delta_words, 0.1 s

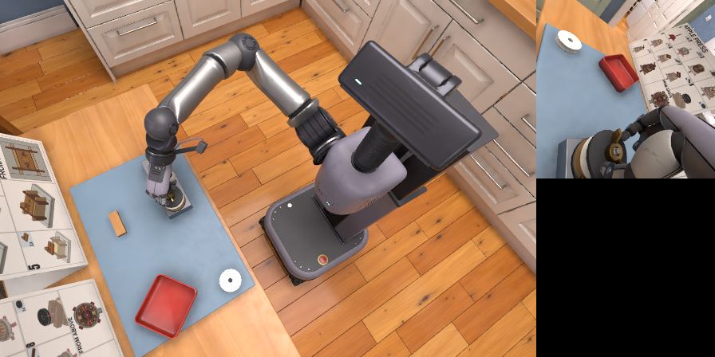R -208 736 254, 0 100 0, -26 0 -97, 19, tips 13 17 104, 13 62 105, 5 37 62, -9 34 56. Base. Camera 1640, 5 92 38, 100 -6 0

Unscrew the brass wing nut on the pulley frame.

R down 6 open 1t500500500i499500500m500500500r500500500 B500500500
